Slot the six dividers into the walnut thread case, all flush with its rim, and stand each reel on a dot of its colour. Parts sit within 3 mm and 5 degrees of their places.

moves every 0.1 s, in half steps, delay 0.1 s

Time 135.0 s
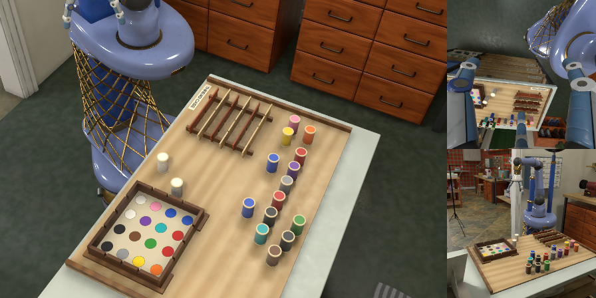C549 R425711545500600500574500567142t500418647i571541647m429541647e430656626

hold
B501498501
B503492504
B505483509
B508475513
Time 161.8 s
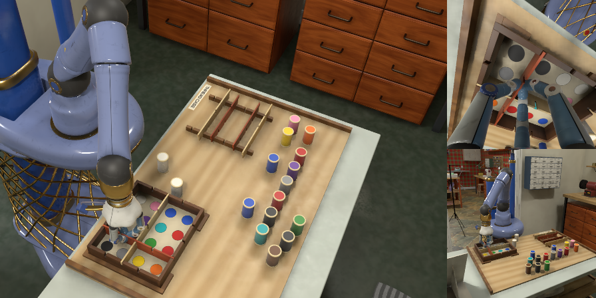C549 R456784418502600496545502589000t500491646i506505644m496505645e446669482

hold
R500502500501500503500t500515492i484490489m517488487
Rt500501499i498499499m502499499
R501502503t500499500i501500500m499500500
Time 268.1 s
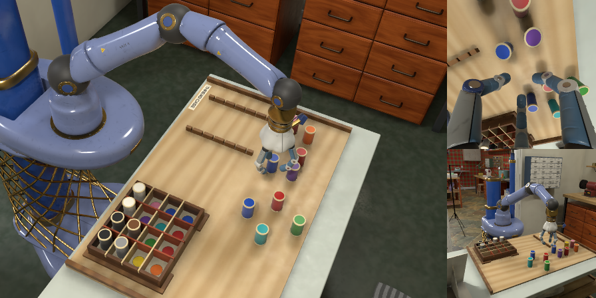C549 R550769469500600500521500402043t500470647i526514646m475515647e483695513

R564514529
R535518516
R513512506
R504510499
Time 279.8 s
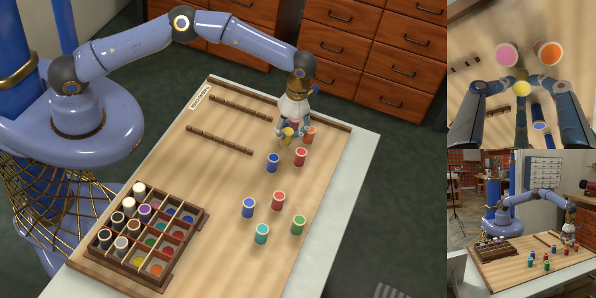C549 R563780508500600501523501403027t500480646i519510646m480511646e486705530

R500468500m515492493
R500438500
R493418496
R466424468t500512495i482491491m516491492
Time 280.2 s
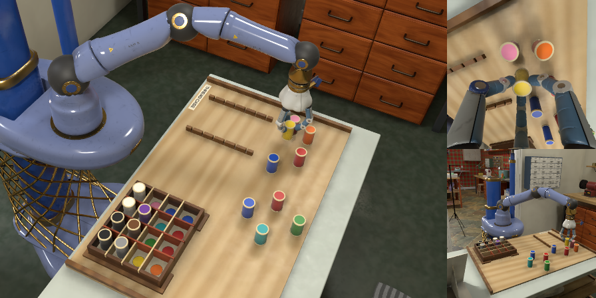C549 R563770508500600500523500403027t500480646i519511646m480511646e485703529

R439440436t500514494i481490490m518490491e461436502
R421466415t500514493i480489489m519490490
R412488408
R407498404
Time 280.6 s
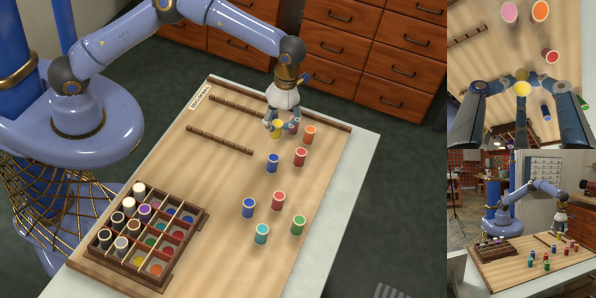C549 R549760494501600501523501403027t500480645i519511646m480511646e477690528

R405498404
R405498404e466460476
R408496402i479489488m520489489
R410498403
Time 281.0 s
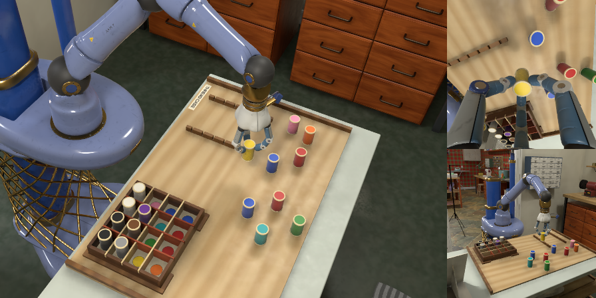C549 R529760474501600501523501403027t500480645i519511646m480511646e468678524

R409502400
R412502402
R414500402e488488458
R415500405e490492459
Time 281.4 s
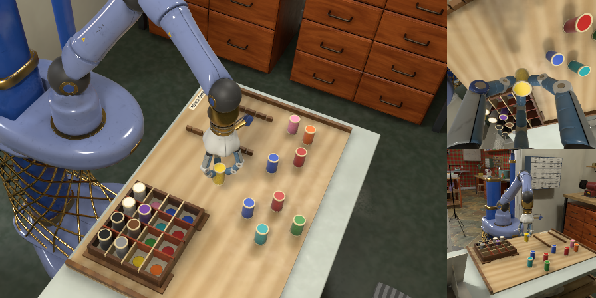C549 R507760450501600501523501403027t500480645i519511646m480511646e461672512

R413500406e490494455
R413498406
R414496404
R412498404
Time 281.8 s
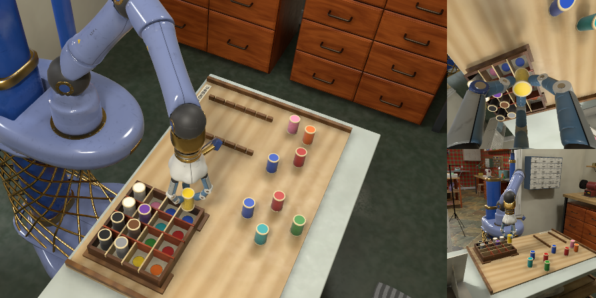C549 R490760432500600501523501403027t500480645i519511646m480511646e459671504

R409502405
R414504409e495516439
R422504417e496520442
R443508441
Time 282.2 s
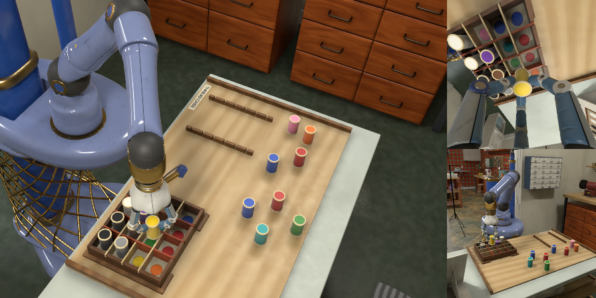C549 R470760411500600501523501403027t500480645i519511646m480511646e457673489

R465512465t500514493i478489488m521490489
R484514484
R495510496
R499506502
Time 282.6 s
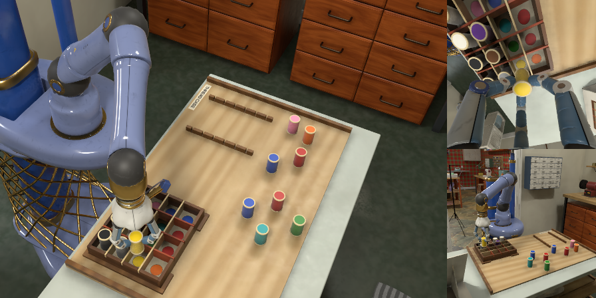C549 R464763405500600501523501403027t500480645i519511646m480511646e456676482

hold
hold
hold
R499514502498500499500
R497530503
